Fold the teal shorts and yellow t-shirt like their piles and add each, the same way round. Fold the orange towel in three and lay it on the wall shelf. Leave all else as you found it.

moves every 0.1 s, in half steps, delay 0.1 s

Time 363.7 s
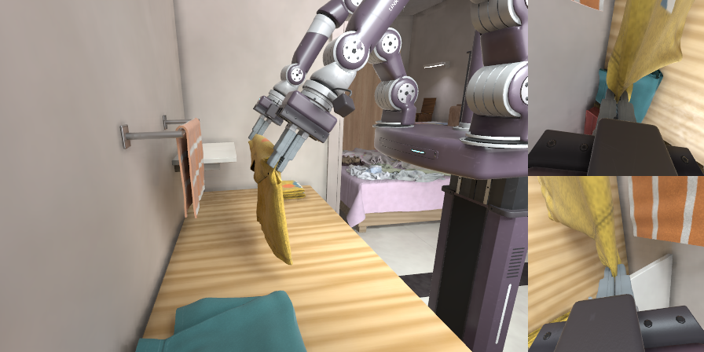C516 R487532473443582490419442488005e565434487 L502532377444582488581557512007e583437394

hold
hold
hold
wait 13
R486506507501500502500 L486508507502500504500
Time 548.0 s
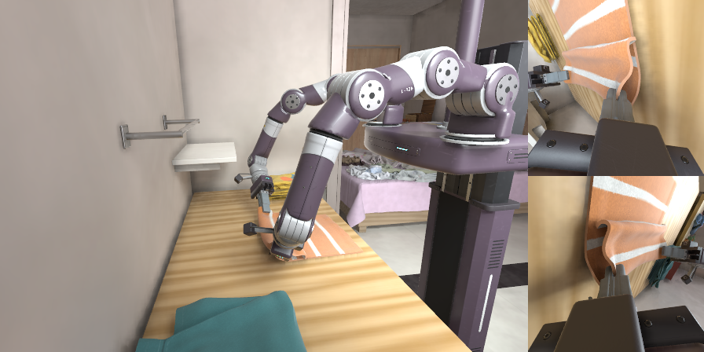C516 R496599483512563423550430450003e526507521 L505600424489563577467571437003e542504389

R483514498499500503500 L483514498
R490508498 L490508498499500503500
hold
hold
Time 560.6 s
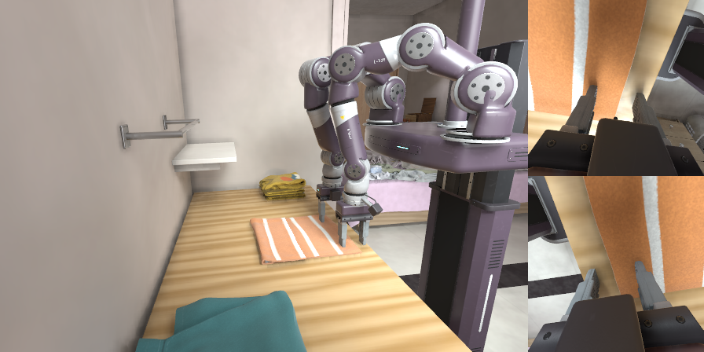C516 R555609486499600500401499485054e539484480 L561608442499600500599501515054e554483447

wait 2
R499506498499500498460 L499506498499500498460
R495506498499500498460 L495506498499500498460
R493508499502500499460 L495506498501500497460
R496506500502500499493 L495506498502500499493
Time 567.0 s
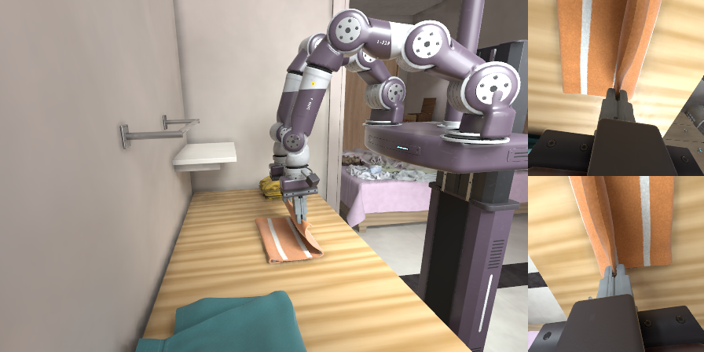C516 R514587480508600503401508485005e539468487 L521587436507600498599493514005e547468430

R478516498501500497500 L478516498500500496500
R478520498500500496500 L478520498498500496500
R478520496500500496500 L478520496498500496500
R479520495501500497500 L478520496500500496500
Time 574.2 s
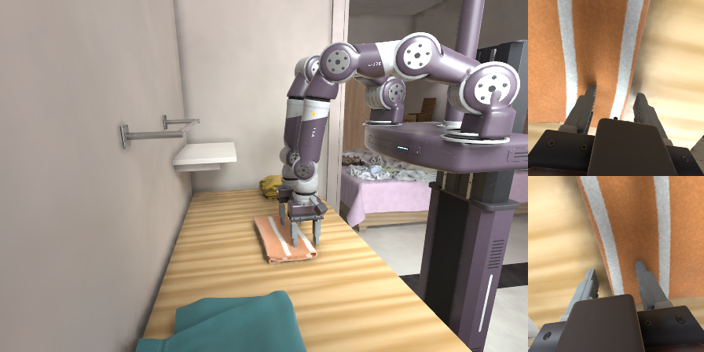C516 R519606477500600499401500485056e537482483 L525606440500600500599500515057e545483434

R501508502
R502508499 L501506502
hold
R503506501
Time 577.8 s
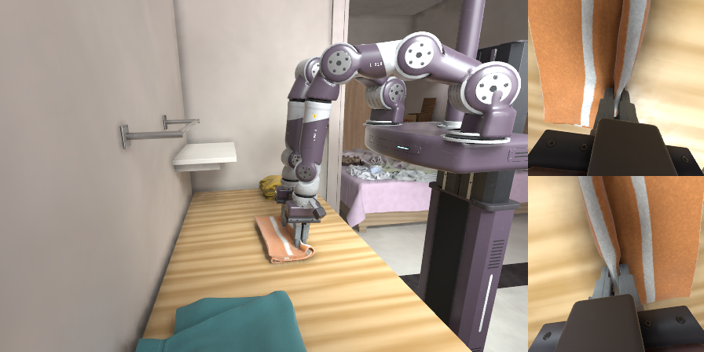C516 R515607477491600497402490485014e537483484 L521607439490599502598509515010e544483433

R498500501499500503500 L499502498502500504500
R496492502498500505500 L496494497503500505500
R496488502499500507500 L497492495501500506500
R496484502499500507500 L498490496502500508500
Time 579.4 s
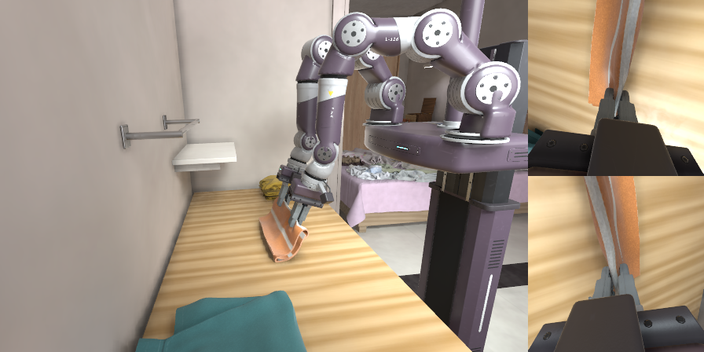C516 R510588476463592488409461486013e543467486 L516588439462592510592536514010e552468429

R496470500497500511500 L496470497501500511500
R494472501498500513500 L496472497501502511500
R494472501499500512500 L494470497502502512500
R494470501498500510500 L494470497502502512500
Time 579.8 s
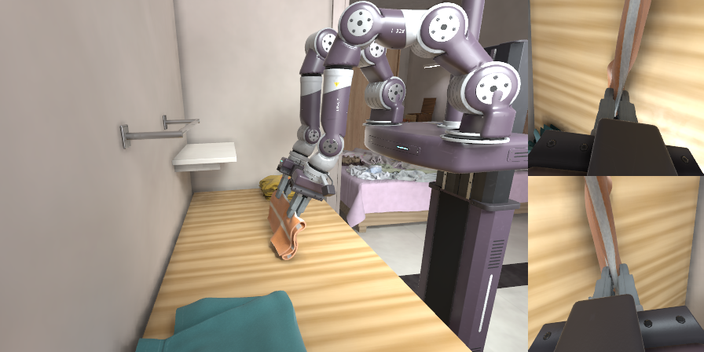C516 R509581476455588486412454486012e546462487 L515581438455589512589543513010e554463428

R494470501497500511500 L495470496502500512500
R494468501497500511500 L495468496500500513500
R498466501498500510500 L496466497501500511500
R499462503499500507500 L501462497499500507500
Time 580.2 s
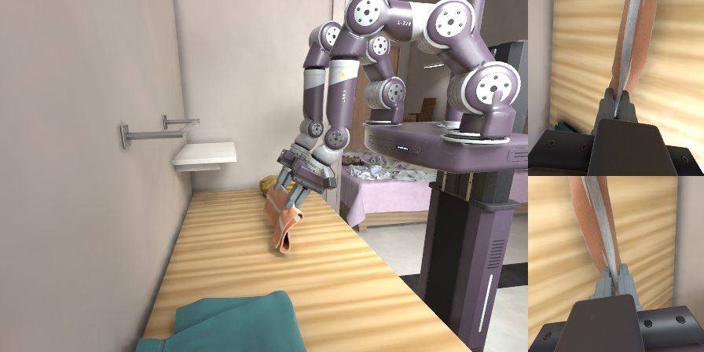C516 R508574476449585484416447487011e549457489 L514574438448585514586550513010e558458427

R501460502499500507500 L501460497499502507500
R501460502 L501460497499502507500
R499462503500500504500 L501460497502500508500
R499460503499500507500 L501460497501500506500
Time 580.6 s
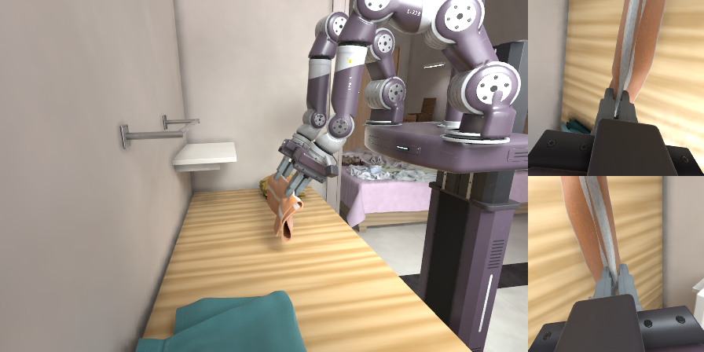C516 R508565476446582483418444487011e554450490 L514565438445582515583554513009e563451426

R501460502499500507500 L501460497499500507500
R501460502499500507500 L501460497499500507500
R501462502498500505500 L501460497499500507500
R501460502498500505500 L501458497501500506500
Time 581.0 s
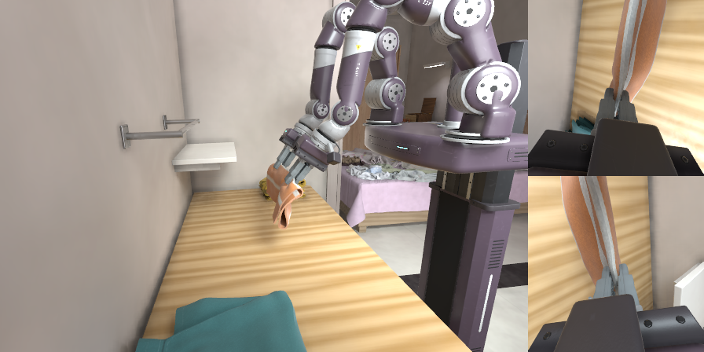C516 R508555476442579481421439488011e560444492 L514556438441579515581558512009e568445425

R499460503499502507500 L502460499502502508500
R501460502 L501460497500502509500
R501458502500500504500 L501458497
R501456502 L501456497
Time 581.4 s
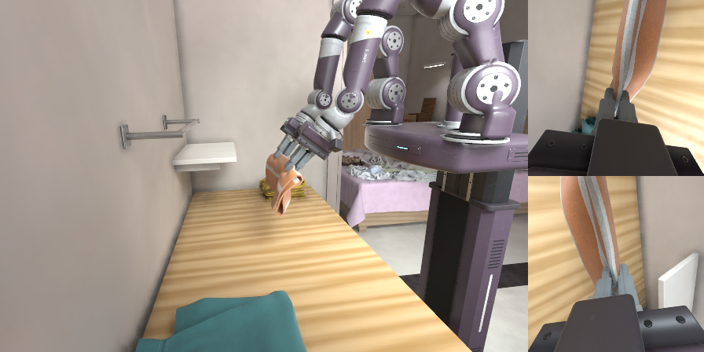C516 R508546476439577481424436488011e567438494 L514546438438577516578561512009e575438423

R499456503 L501456497
R499456503 L501454497499500503500
R499456503499500503500 L501456497
R501456502 L501456497
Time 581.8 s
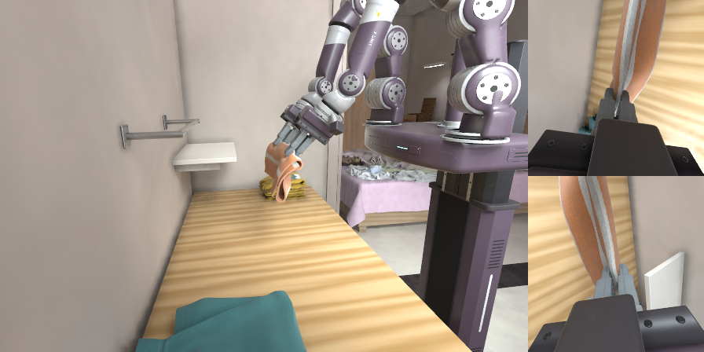C516 R508536476438576480425435488011e576432497 L514536438437576516578562512009e583432421

R501456502 L501456497499500503500
R498456501 L501454497500500504500
R498456501501502502500 L501456497
R501456502e530478509 L501456497e523490492
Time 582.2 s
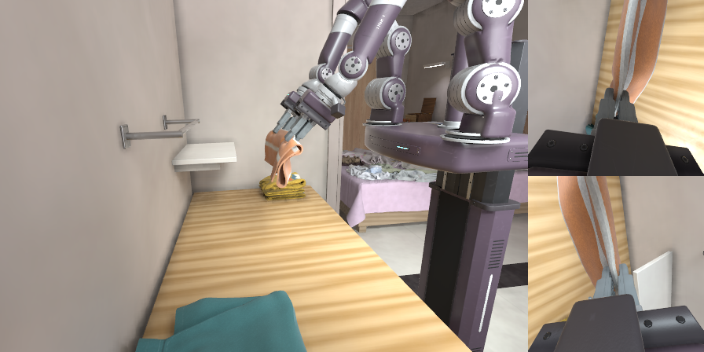C516 R508526476437575481425435489011e584428499 L514526438436575516577563511009e591428419

R501456502499500503500 L501456497501500502500
R499460503 L501458497
R499478503 L501474497
R499492503
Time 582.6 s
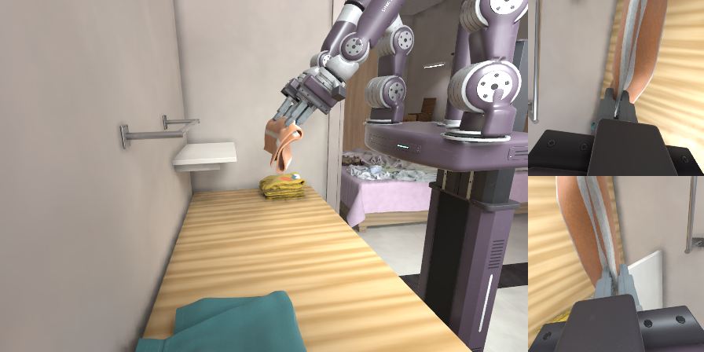C516 R508518476436575480426434489011e589425501 L514518438436575517577563512009e597425418

hold
hold
R501502502
L501500497499498503500
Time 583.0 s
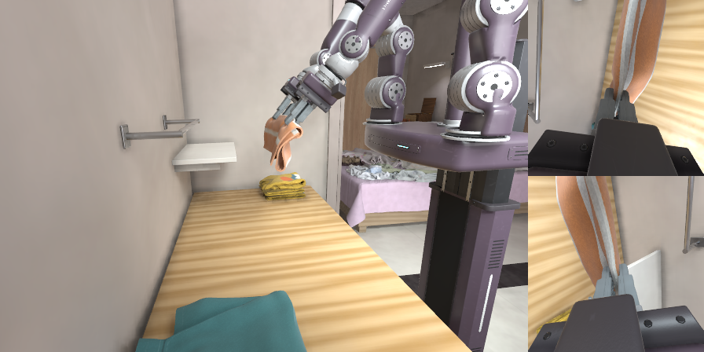C516 R508518476436575480426434489011e589425501 L514518438436575517577563512009e597425417

hold
hold
hold
hold
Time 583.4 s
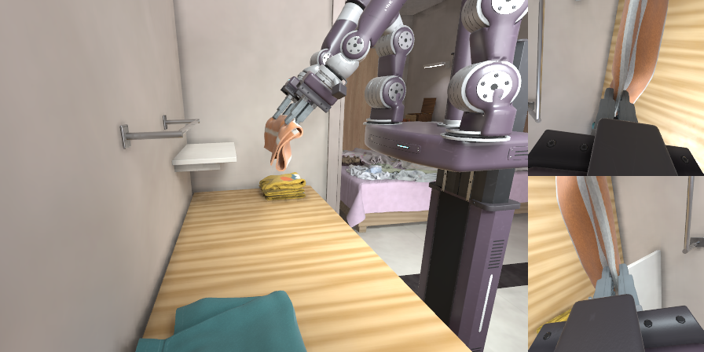C516 R508518476436575480426434489011e589425501 L514518438435575516576564512009e597425418

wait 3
B500498500
B502489500
B504477500
B506465500
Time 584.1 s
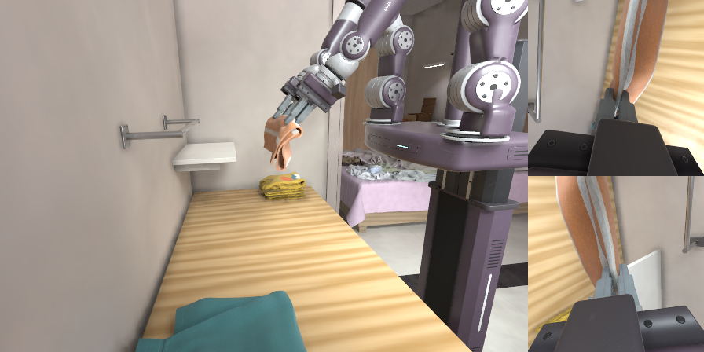C516 R507517478436575481426434488011e588425506 L513518440435574517576564512009e595425422

B508454500
B509446499
B509441499
B510438500
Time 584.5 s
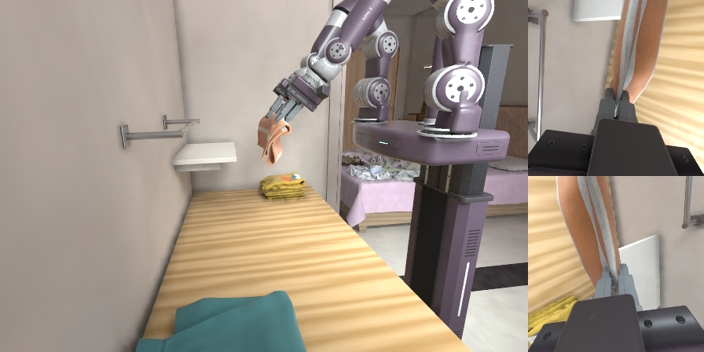C516 R500518499436575480426434489011e581425528 L506518462435575517576563512009e588425444

B510439500
L499502498 B509443499
B509448499
B507456500
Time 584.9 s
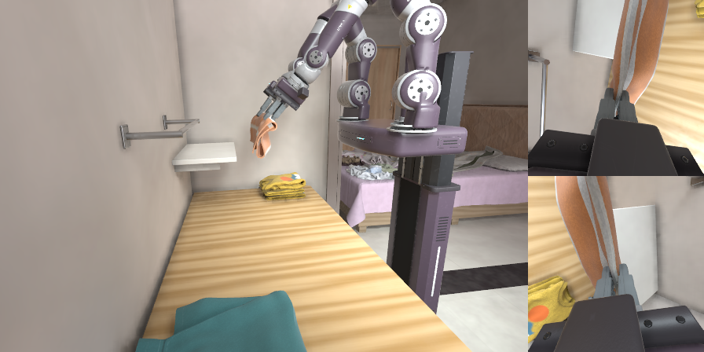C516 R492518525436575480426434489011e573425552 L498518487435575516576563512009e580425468

B505467500
B503480500
hold
hold
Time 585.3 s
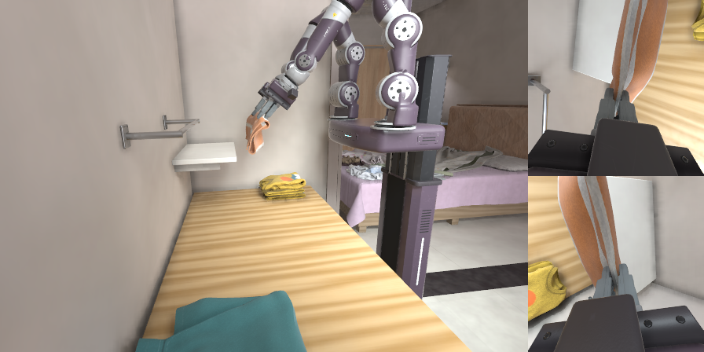C516 R488518537436575480426434489011e570425562 L494518500435575516576563512009e577425478

hold
hold
hold
hold
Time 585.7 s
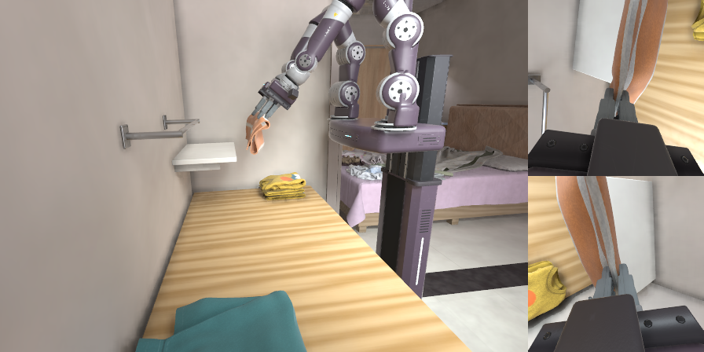C516 R488518536436575480426434489011e570425562 L495518499435575516576564512009e577425478

hold
R502502499 L502502499500500500500
hold
hold
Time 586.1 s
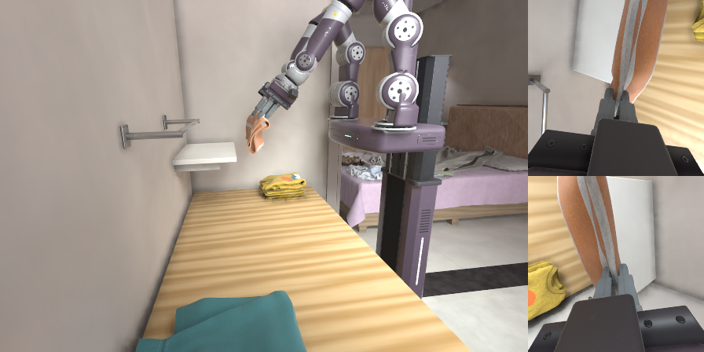C516 R489518536436575481426434489011e570424562 L495518499436575516577563512009e577425478

R492500506 L494500505
R483498515503502501500 L483498515501502502500
R478498523e481494499 L477498521503502501500e491504505
R474498525504504503500 L474498525
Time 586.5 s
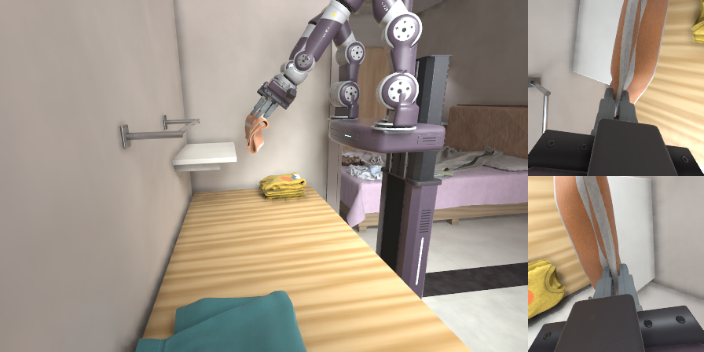C516 R486517538436575482426434489011e568424562 L492518501436575517577563512009e575426479

R476500524504504503500 L476496524503502501500
R476498524504504500500 L476496524
R476496524504504500500 L477496525503502501500
R476498524504504503500 L479498524
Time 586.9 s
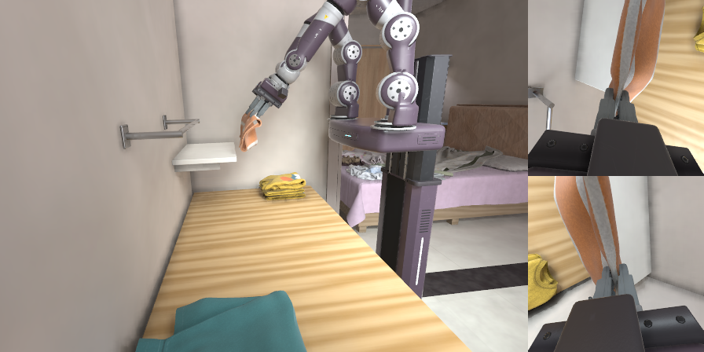C516 R481516543436575485426434489011e565424562 L487517506437575519577562512009e571427481

R476498524504504503500 L476498524503502501500
R476498524 L476498524
R478498523504502503500 L479496524501502502500
R476498524504504503500 L479496524501502502500
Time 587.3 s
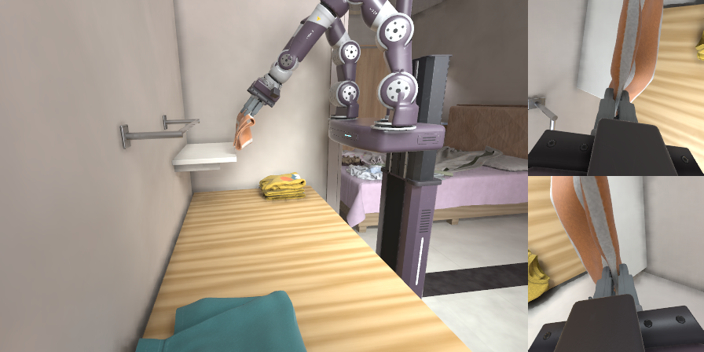C516 R475515548435575489426434489011e562425562 L481516511437575521578562512009e567429483

R477498525503504501500 L477498525503502501500
R478498523503504501500 L476498524
R474498516503502501500 L476498515
R471498504 L472500503
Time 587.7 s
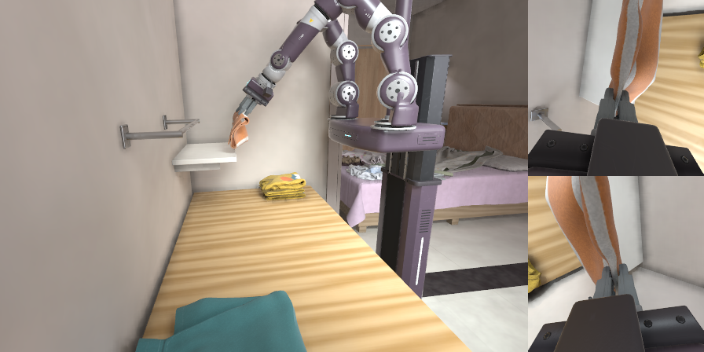C516 R470515552434575492426433489011e558426563 L476515516438575522578561512009e563430485

R470500498501500502500e486516498 L469500496500500504500
R470502495 L469500493
R470500495 L469500493499498503500
R470500495 L469500493
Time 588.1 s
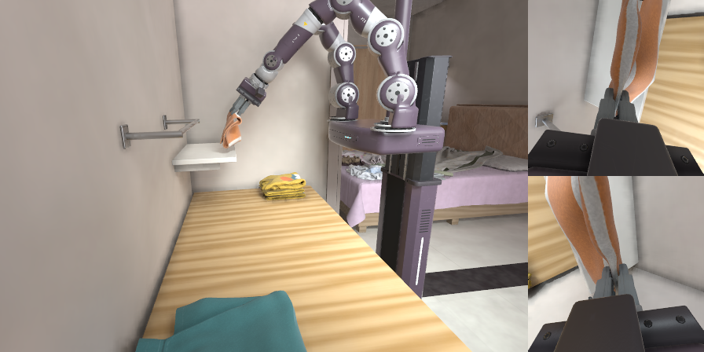C516 R463514552434574492426433489011e554429562 L469514516437574522577562512009e559434485

R469502496499500503500 L470502495497500504500
R469502496 L470500495497500504500
R470500495 L469500493499498503500
R472500494 L469500493499498503500
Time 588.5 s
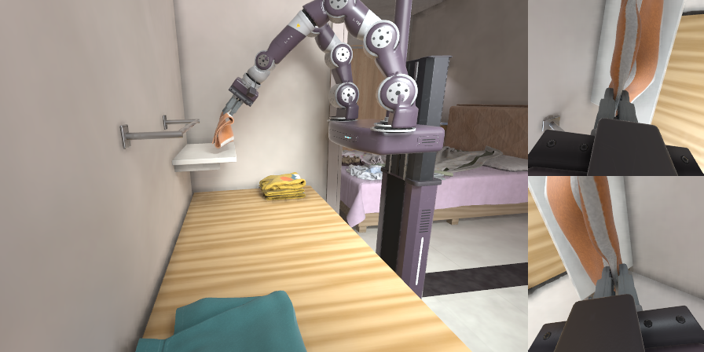C516 R456514551433574492427433489011e549431562 L462514515436574521577563511009e555437486

R470502495 L469502493
R470502495499500503500 L470502495497498504500
R470500495 L470500495
R470498495 L470500495
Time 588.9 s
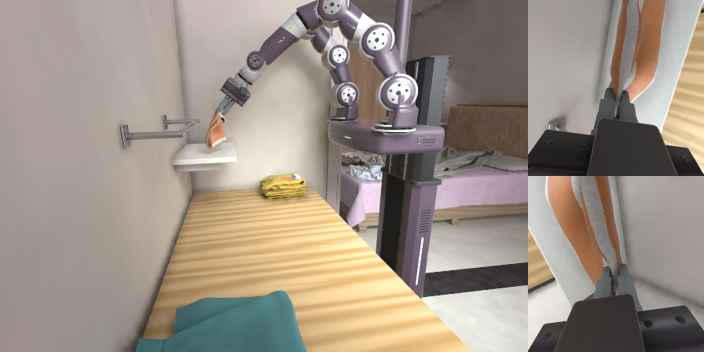C516 R449514549433574492427432489011e544434561 L455514514435574519576564512009e550440486

R470502495 L470502495499500503500
R470504495 L468502494
R469504496 L468504494500498504500
R469504496499500503500 L468504494498498505500
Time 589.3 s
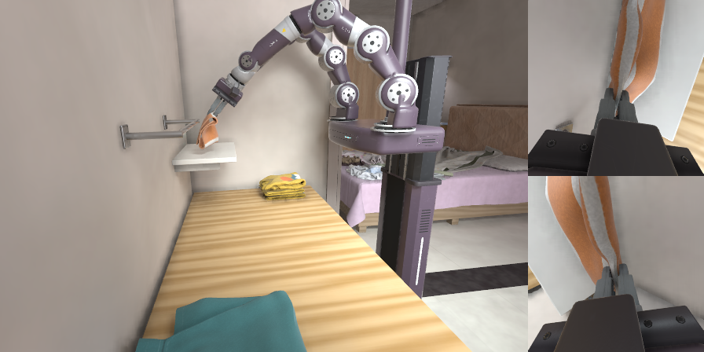C516 R440514548433574492427432489011e538437560 L446515512435573518576564512009e545444486

R470504495 L470504495
R470504495 L470504495
R469504493 L468504494499500503500
R468502494499500503500 L468502494
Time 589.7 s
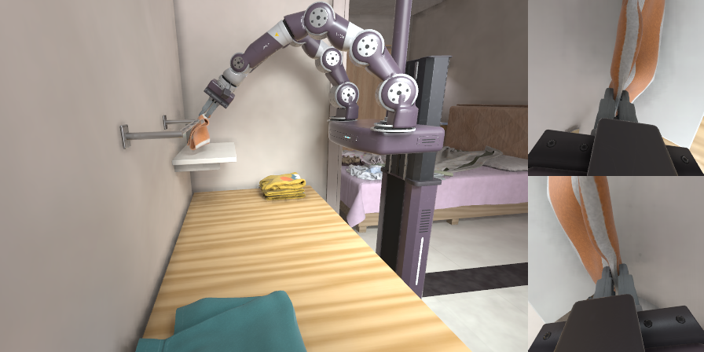C516 R434515547432573492428432489011e533441559 L440515511434573517575565511009e540449487

R469502496 L468502494498498505500
R470504495 L470504495
R480502497 L480502497
R493500499501500502500 L492500497
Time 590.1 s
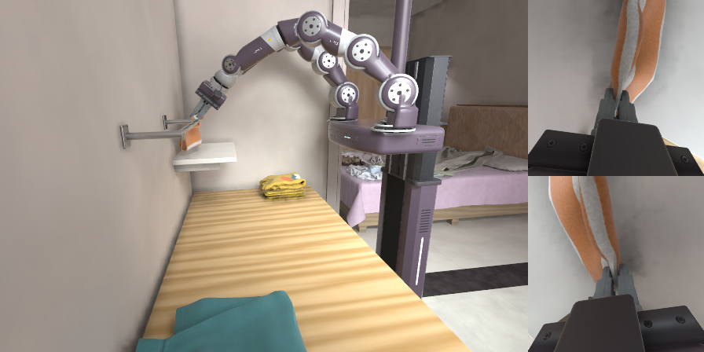C516 R427516546432573491428431489011e528445559 L433516510433572516574566511009e536453487

hold
hold
R504502498
hold
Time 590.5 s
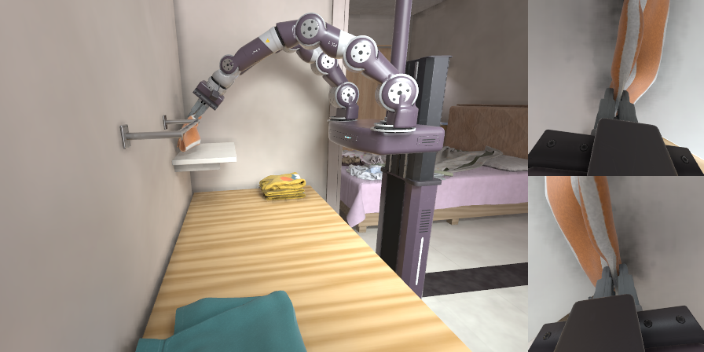C516 R426516546431572492428431489011e528445559 L432516510433572516574567511009e536454487

hold
hold
hold
hold
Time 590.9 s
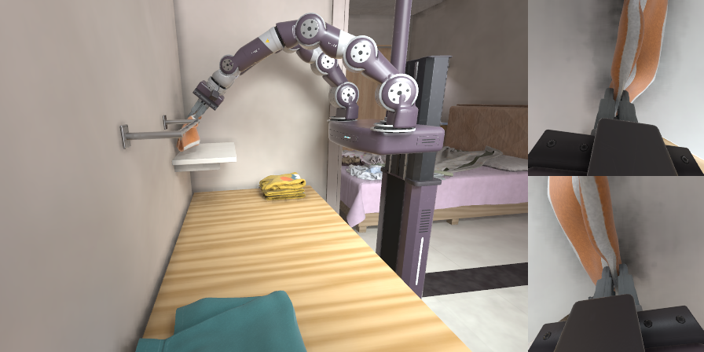C516 R426516546431572492428431489011e528445559 L432516510433572516574567511009e536454487

hold
hold
hold
hold
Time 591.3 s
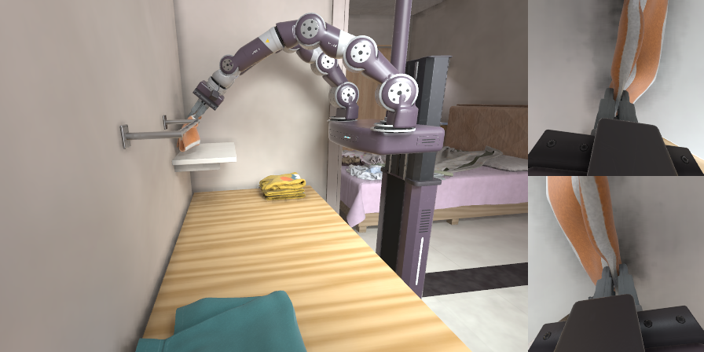C516 R426516546431572492428431489011e528445559 L432516510433572516574567511009e536454487

hold
hold
hold
hold
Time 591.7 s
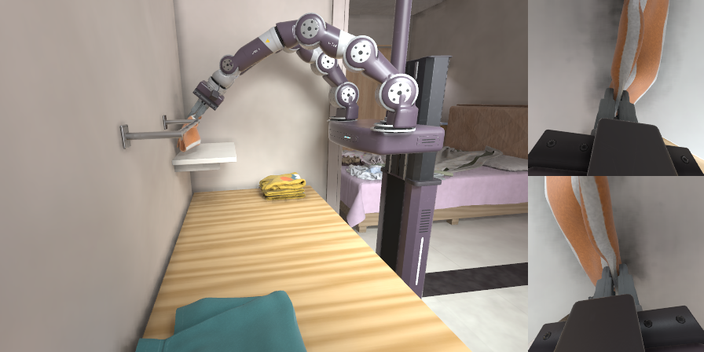C516 R426516546431572492428431489011e528445559 L432516510433572516574567511009e536454487

hold
hold
hold
hold
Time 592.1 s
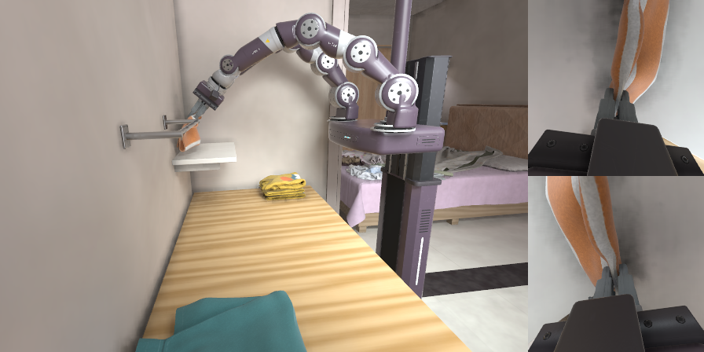C516 R426516546431572492428431489011e528445559 L432516510433572516574567511009e536454487

hold
hold
hold
R497506499499500503500 L497508499499500503500
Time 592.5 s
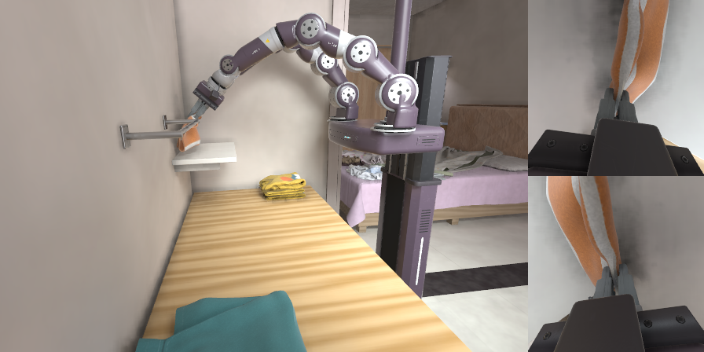C516 R426516546431572492429431489011e528445559 L432516510432572516574567511009e536454487

R493514499 L493514499
R488518499 L489516501
R490518498 L489516501499500503500
R497518499 L496518500
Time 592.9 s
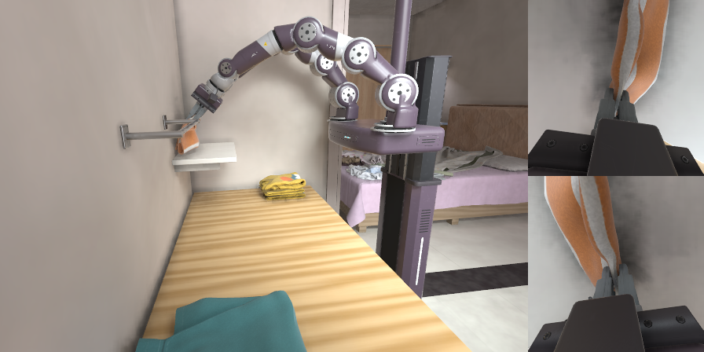C516 R424520546431572491429430489011e526448559 L430520510432572515573567511009e533457487

R504520500 L504518498
R507520501 L506522499
R507520501 L507520501
R512516501 L510516502500500500500
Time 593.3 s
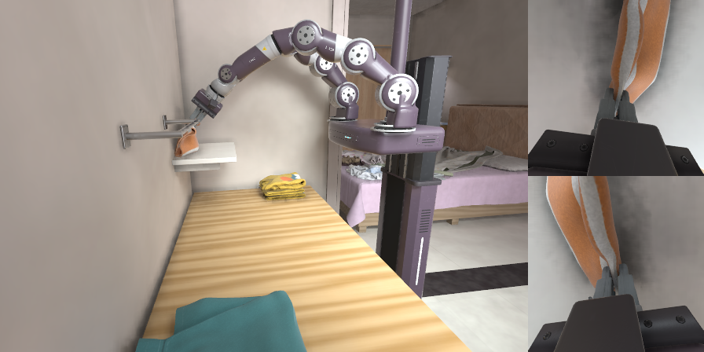C516 R425524546431572491429430489011e525449558 L430524510432572515573567511009e533458487

R516512501502500499500 L516512501501500497500
R519510501501500497500 L519508501
R519508501500500496500 L519508501499500498500
R517508502 L517510502501500497500
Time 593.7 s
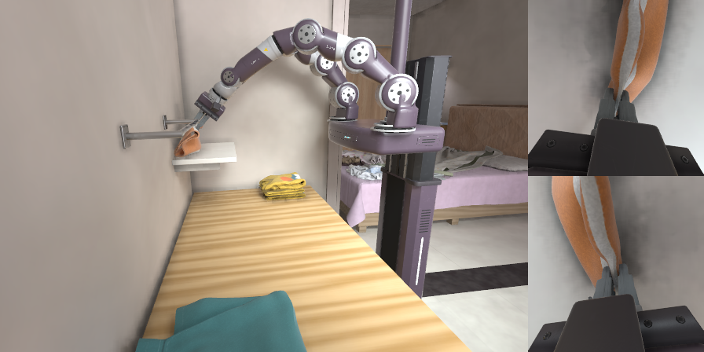C516 R428526546432573492428432489011e526448559 L434526511433573515575566511009e534457488

R517510502501500497500 L517510502501500497500
R519514501501500497500 L519512501501500497500
R522516502500500496500 L522514502500500496500
R522516502500500496500 L523516501
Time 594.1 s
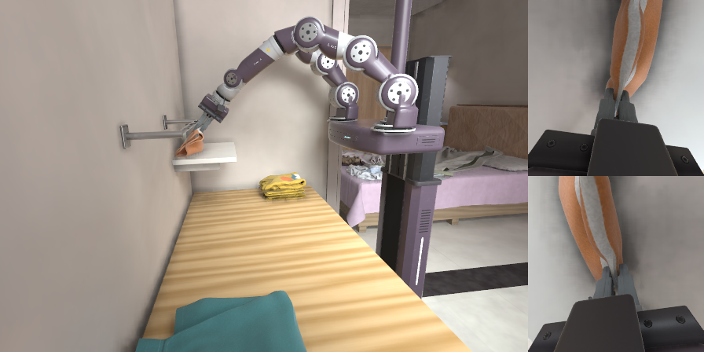C516 R431529547434575492426433489011e527448559 L437528511436575516576563512009e535455488

R522516502500500496500 L522516502499500498500
R523516501503500496500 L522516502501500497500
R524516503503500496500 L522518502500500496500
R522518504500500496500 L522516502500500496500
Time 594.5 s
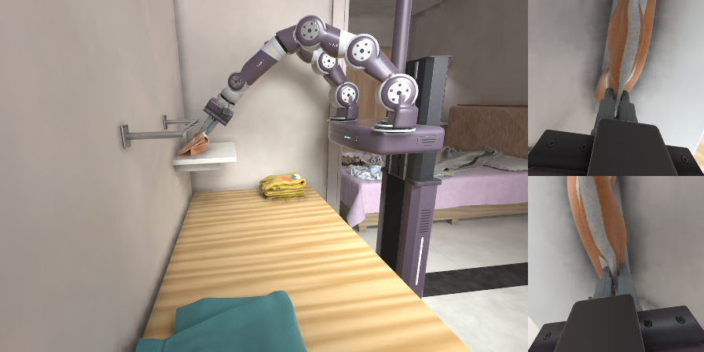C516 R436532548436576493425435488011e528447559 L442532512437576516578562512009e536454488

R520516503500500496500 L522516504500500496500
R519518501500500496500 L520518503500500496500
R519520501502500495500 L519522501499500494500
R517522502501500493500 L516522501501500493500
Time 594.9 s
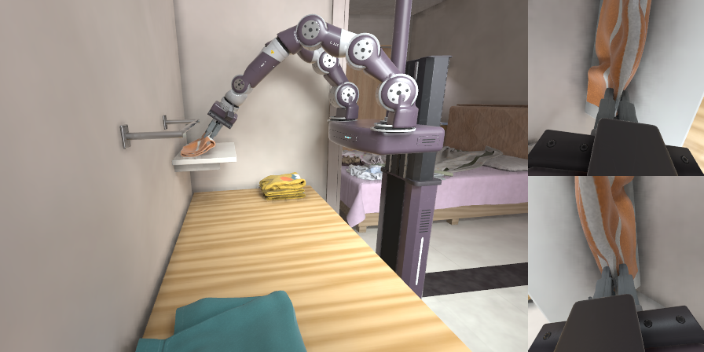C516 R440536548438578493423438488011e528447559 L445536513440578515580559512009e537454489

R516522501501500493500 L516522501501500493500
R516522501501500493500 L517522502501498493500
R517522502501500493500 L517522502499498494500
R514520502502500495500 L514520502499500494500
